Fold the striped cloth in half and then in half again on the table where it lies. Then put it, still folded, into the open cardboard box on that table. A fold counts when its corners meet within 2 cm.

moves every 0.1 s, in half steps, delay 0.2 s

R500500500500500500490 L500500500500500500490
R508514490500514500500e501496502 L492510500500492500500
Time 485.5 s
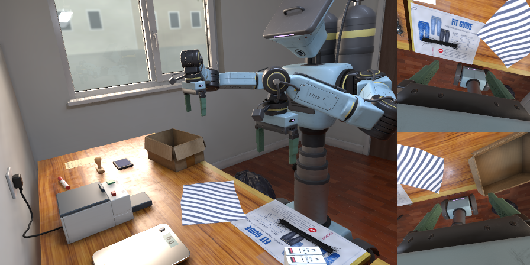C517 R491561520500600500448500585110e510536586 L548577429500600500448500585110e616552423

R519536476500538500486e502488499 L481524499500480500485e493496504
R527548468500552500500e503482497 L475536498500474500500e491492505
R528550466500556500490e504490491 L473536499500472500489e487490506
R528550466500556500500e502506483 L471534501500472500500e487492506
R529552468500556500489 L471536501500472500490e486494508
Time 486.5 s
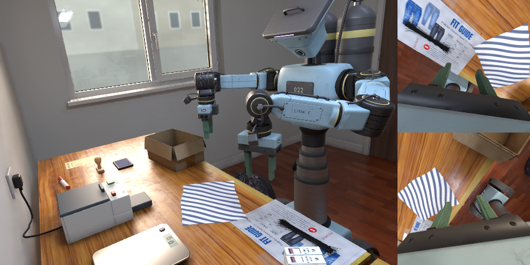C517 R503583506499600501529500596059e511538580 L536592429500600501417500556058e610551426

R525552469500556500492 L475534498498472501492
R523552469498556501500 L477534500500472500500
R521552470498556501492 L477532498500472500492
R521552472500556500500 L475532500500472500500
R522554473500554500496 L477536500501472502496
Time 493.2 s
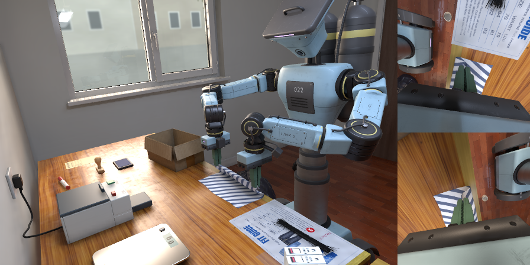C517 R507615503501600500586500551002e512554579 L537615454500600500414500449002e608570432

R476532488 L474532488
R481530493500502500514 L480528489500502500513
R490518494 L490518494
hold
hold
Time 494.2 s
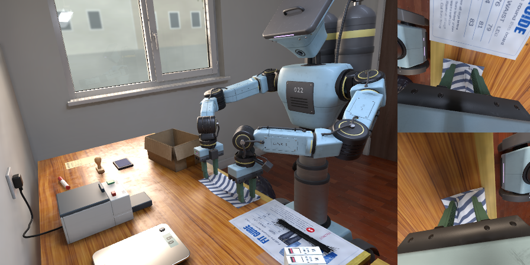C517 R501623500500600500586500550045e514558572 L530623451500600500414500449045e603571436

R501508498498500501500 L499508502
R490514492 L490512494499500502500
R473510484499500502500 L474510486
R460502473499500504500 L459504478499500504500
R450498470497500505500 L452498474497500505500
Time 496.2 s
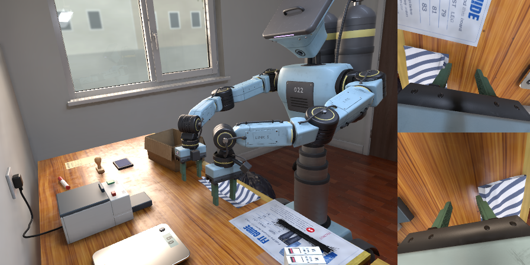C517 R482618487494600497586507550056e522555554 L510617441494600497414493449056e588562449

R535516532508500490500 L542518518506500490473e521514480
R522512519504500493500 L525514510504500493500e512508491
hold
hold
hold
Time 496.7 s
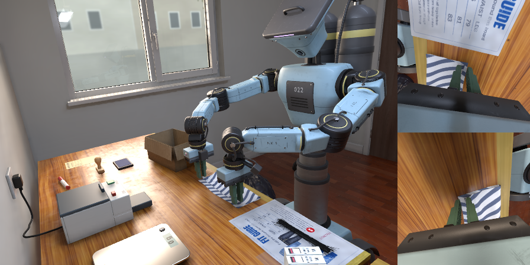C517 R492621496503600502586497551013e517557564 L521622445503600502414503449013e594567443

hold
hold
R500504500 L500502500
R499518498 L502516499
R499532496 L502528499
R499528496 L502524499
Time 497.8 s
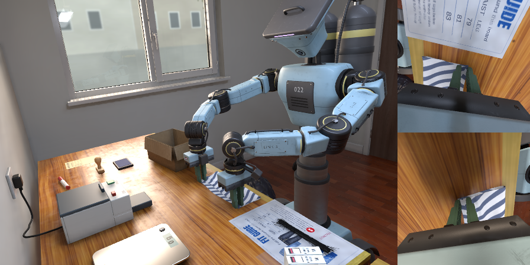C517 R491626495503600502586497551013e519559562 L521625445502600502414503449013e594569444

R495506495 L495506497
R493506498500500500505
hold
hold
hold
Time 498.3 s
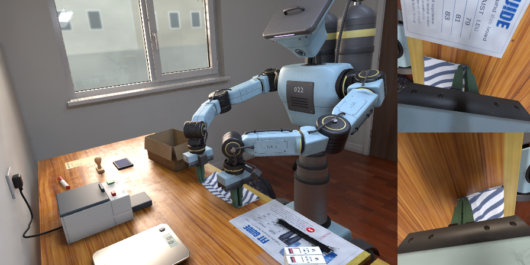C517 R491625494503600502586496551002e519559561 L521625445502600502414503450007e594569444

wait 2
R501490496501496502500 L505486495500502500500
R506472490501488504500 L513464488500504500500
R516460481502474506500 L531448475500506500500
R526460472503462510510 L546444465500510500509
R531468463501454512500 L559446457500514500500
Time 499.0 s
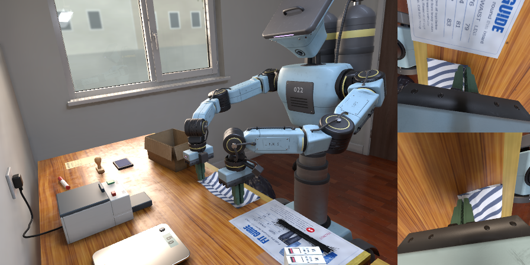C517 R492622493501600502582498556002e519558561 L523620443502600502413503451006e595567442

R536476457501448512517 L566448453501518502512
R540482454501448512500 L571452450500518500500
R540486454502448514512 L571456450500518500512e566476453
R539490452502448514500 L570460450500518500500e568476459
R539492452504448514500 L571462450500518500500
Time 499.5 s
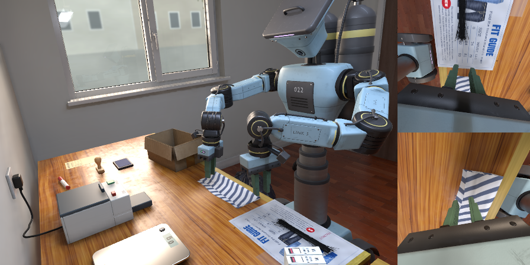C517 R501614482489599502548504587031e521552555 L540606431501600501406502465033e611564428

R543496451503448512500 L570464450502518499500
R542500449501446512500 L568468453502516499500
R542502449501448512500 L565472456500516500500
R542506449502448514505 L565476456500518500505
R543510451501450512500 L564478454500516500500
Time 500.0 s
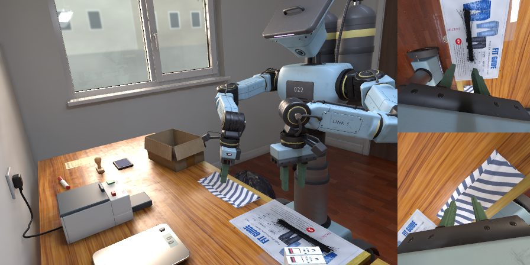C517 R512613468477597495499505600036e527550546 L559596417501600501402501481038e630558418

R543516451501452512500 L562476454500516500497
R539526452501458510497 L557478458500514500500
R534532458500464508500 L552482463500512500500
R522522475500478506500 L531490477
L509496494
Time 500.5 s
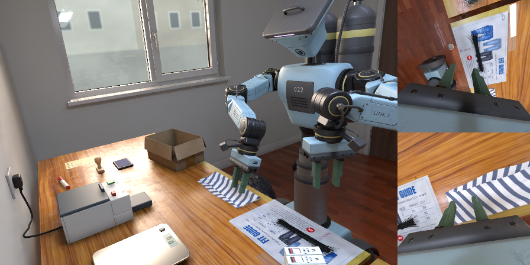C517 R524618455471594485455501589038e536552537 L576590405500600500400500496040e646555415

R498500501
hold
R500500500
hold
hold
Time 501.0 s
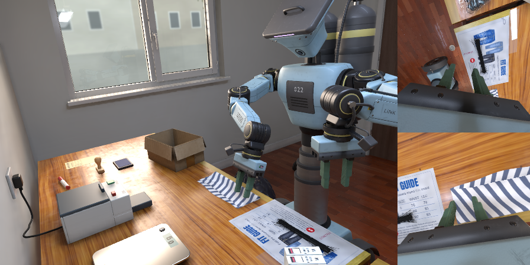C517 R525620453470594482450500586038e538554536 L579589403500600501400500498040e650554415

hold
R500504500501500498500
R498524501506498492500
R496540501509496487500
R498534501
R500518500
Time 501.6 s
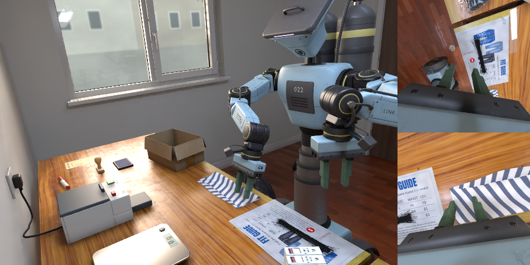C517 R525622453472595484449500586038e539555535 L579589403500600500400500498040e650554415

R501514502502500499500
R501512502502500499494
R501510502
R497510505502500499494
R498508507
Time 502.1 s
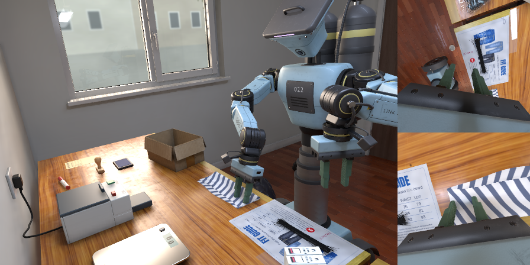C517 R525625453477596486448500585032e541557534 L579589403500600500400500498040e649554415

R496508507502500501494
hold
R495508505502502501495
R496508507
R496510507502500499494
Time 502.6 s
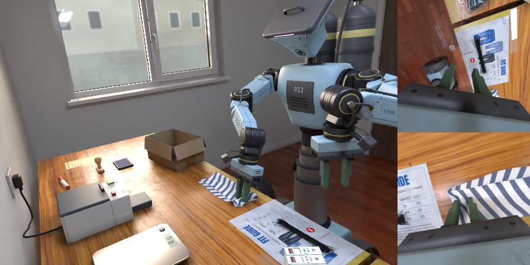C517 R525625453477596486448500585021e541557534 L579589403500600501400500498040e650554415

hold
R495508505501500502497
R496508507
hold
R495508505
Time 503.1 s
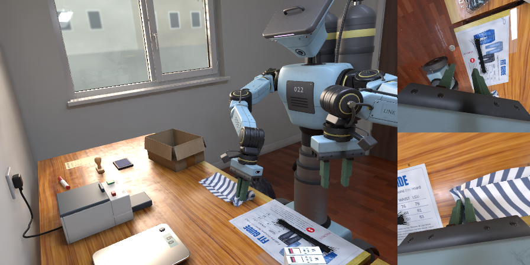C517 R524625454477596486448500585007e540557535 L579589403500600501400500498040e650554415

R495510505
R496510507
R496508507502502499500
hold
hold
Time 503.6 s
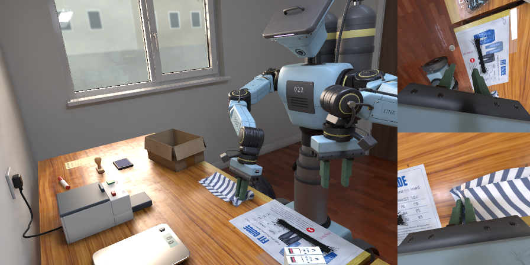C517 R524625455476596485448500585007e538557536 L579589403500600501400500498040e650554415

hold
R499494502
R495488505
R494478510
R493470514501498502500
R487462520
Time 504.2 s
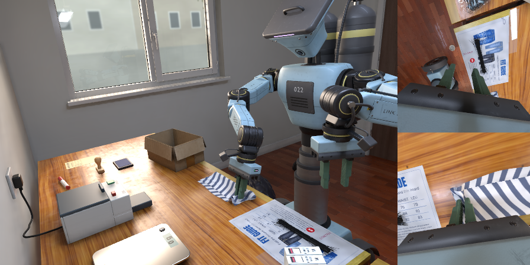C517 R523624455476596486449500586007e538556536 L578589403500600501400500498040e649554415

R483458527
R478454535
R478458535
R485474523
hold
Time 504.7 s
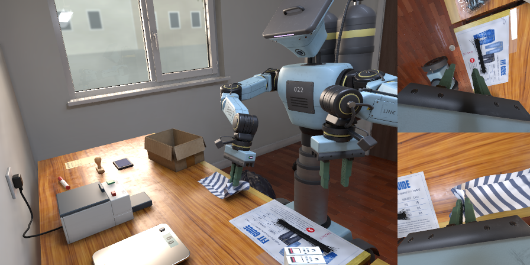C517 R519613462476596486448499585007e529549544 L579589403500600501400500498040e650554415

hold
hold
hold
hold
hold
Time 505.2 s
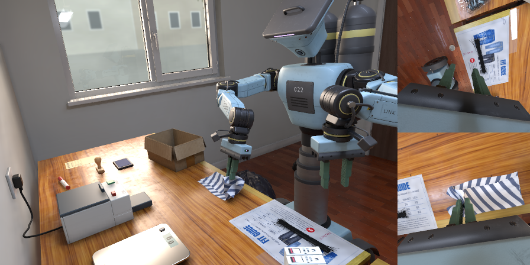C517 R518610465476596486448499585007e527547546 L579589403500600501400500498040e650554415

hold
hold
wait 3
R511520480
R525538460499502498500
R528544457
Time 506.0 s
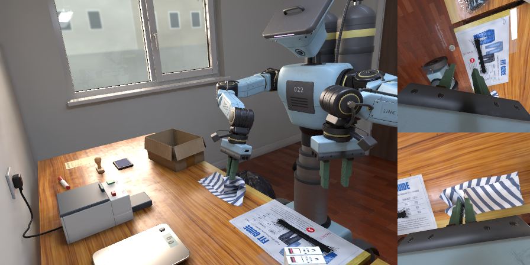C517 R518610465476596486448499585007e527547546 L579589403500600501400500498040e650554415

R522542467
R515540477
R510536485
R504522493
hold
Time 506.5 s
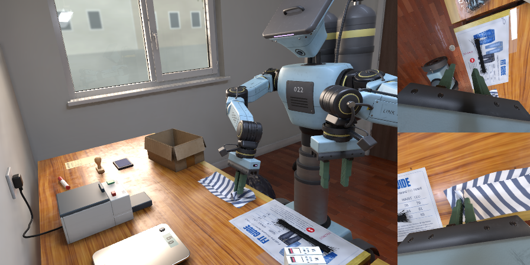C517 R523621456477596487449499586007e537554537 L578589403500600500400500498040e649554415

hold
hold
R495496505498500501500
R492492510
R493486512
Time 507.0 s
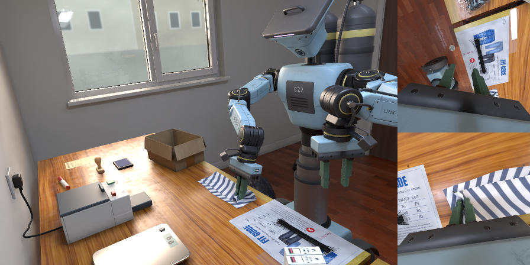C517 R524624455476596486448500586007e538556536 L579589403500600501400500498040e650554415

R496484509
R497488505
R500492500500500500539
R506492490
R511494480
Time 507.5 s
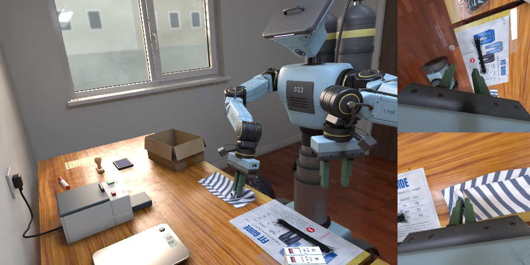C517 R522620457476596486448500586008e535554539 L579589403500600501400500498040e650554415

R510494483
R508496490
hold
hold
hold
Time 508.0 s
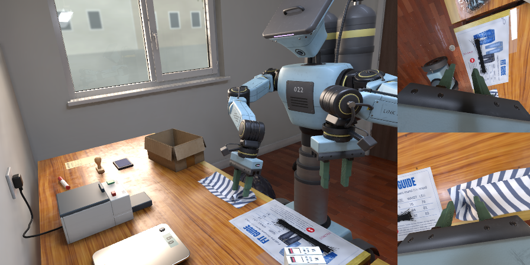C517 R525619454476596485448500586046e538553536 L578589403500600501400500498040e649554415

R488510503500498500496
R481520507502498499491
R476518513
R477510514500500500494
R476504517
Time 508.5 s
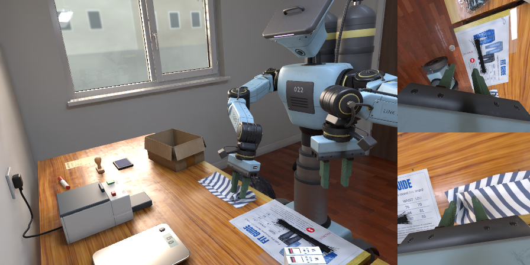C517 R522621455477596486448499585037e538554536 L578589403500600501400500498040e650554415

R476504519500500500495
R479504520
R482504519
R490502511
hold
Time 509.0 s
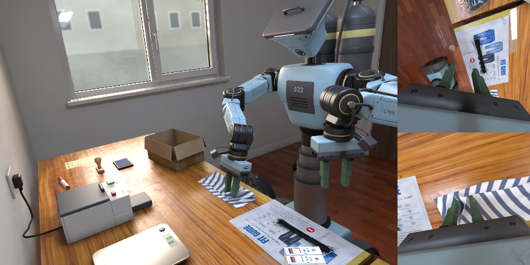C517 R516623460476596486448500585026e533555540 L579589403500600501400500498040e650554415

hold
R502486499
R504476499499500502500
R506482507
R504496514500500500500
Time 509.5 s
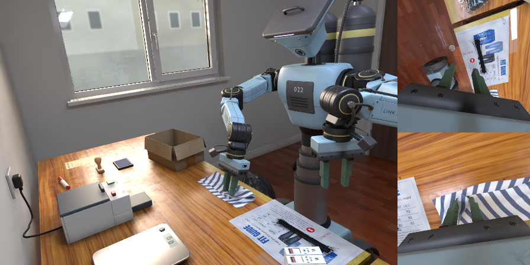C517 R515621461476596486448500585026e532554542 L579589403500600501400500498040e650554415

R501514510
R501524504
R501518502
hold
hold
